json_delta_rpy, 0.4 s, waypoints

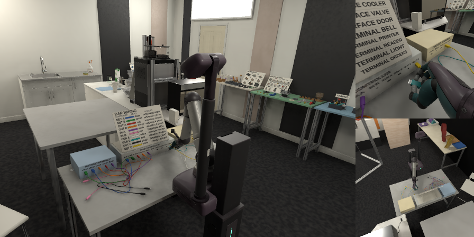R 592 -154 79, 52 38 -77, 57 -82 -2, 4, tips 17 33 107, 18 59 109, 6 45 62, -10 43 56, -22 42 51. Base. Camera -656 796 901, 73 -59 -34, -62 -78 4

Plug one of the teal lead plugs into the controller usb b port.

{"arm": {"position": {"x": 14.6, "y": 8.6, "z": 1.4}, "rotation": {"roll": -0.9, "pitch": 0.8, "yaw": -10.6}, "grip": 0.00, "thumb": {"thumb_x": 2.0, "thumb_y": 15.0, "thumb_z": -8.0}, "index": {"index_x": 3.0, "index_y": -15.0, "index_z": -9.0}, "middle": {"middle_x": 0.0, "middle_y": 0.0, "middle_z": -0.1}, "ring": {"ring_x": -0.2, "ring_y": -0.1, "ring_z": -0.3}, "little": {"little_x": 0.4, "little_y": 0.0, "little_z": 0.0}}, "base": {"forward": 0.0, "left": 0.1, "turn_left": 0.0}}
